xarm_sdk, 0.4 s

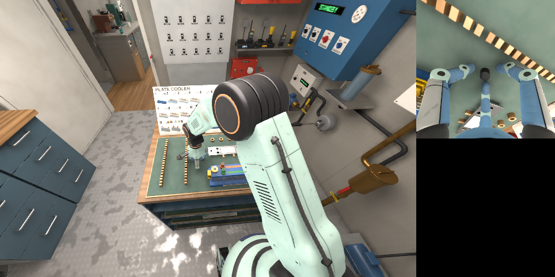R 456 230 26, 0 0 -100, 100 1 0, 43, tips 0 -31 146, 25 15 146, -24 14 146. Base. Head -5 49. Camera 46 204 680, 66 -5 -75, -8 -100 0
arm.set_servo_cartesian([456.0, 229.9, 26.3, -180.0, -0.1, 90.8])
arm.set_gripper_position(255)
arm.move_thumb(0.0, -30.9, 146.5)
arm.move_index(25.3, 14.8, 146.2)
arm.move_middle(-24.0, 13.9, 146.1)
base.move(0.0, 0.0, 0.0)
head.move(-4.6, 48.6)

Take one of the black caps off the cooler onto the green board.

arm.set_servo_cartesian([456.3, 229.9, 33.7, -180.0, -0.1, 90.8])
arm.set_gripper_position(67)
arm.move_thumb(0.0, -19.9, 143.9)
arm.move_index(14.4, 8.6, 143.1)
arm.move_middle(-14.6, 8.5, 143.0)
base.move(0.0, -0.1, 0.0)
